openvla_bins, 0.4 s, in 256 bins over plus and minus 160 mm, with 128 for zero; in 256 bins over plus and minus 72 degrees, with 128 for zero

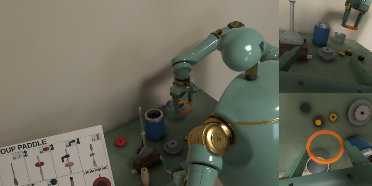R 197 54 1719, 11 81 58, -72 47 -51, 81. L 158 261 1539, -24 -47 85, 96 -23 15, 110. Base. Camera 1223, -10 -80 -59

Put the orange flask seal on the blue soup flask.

72 133 125 128 128 128 176 128 128 128 128 128 128 255 128 128 128
